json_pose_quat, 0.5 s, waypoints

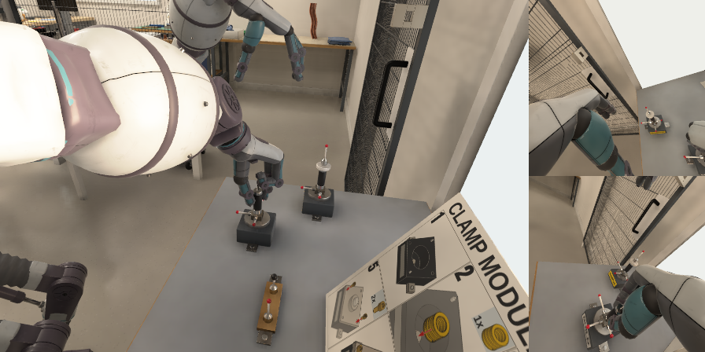R 714 -157 113, 0 0 -100, 93 38 0, 7, tips 22 39 153, 24 76 155, 9 56 88. L 774 14 334, 0 0 -100, -100 0 0, 119, tips 21 14 152, 30 -130 154, 6 -130 154. Base. Camera 582 -694 496, 22 83 -52, 97 -24 3
{"right": {"position": [0.714, -0.157, 0.113], "rotation": [0.001, 0.558, 0.830, -0.001], "gripper": 0.007, "thumb": [0.022, 0.039, 0.153], "index": [0.024, 0.076, 0.155], "middle": [0.009, 0.056, 0.088]}, "left": {"position": [0.774, 0.014, 0.334], "rotation": [0.000, 0.707, -0.707, 0.000], "gripper": 0.119, "thumb": [0.021, 0.014, 0.152], "index": [0.030, -0.130, 0.154], "middle": [0.006, -0.130, 0.154]}, "base": [0.000, 0.000, 0.000]}

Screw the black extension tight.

{"right": {"position": [0.713, -0.157, 0.113], "rotation": [0.001, 0.559, 0.829, -0.001], "gripper": 0.000, "thumb": [0.004, 0.045, 0.153], "index": [0.040, 0.071, 0.155]}, "left": {"position": [0.774, 0.014, 0.335]}}
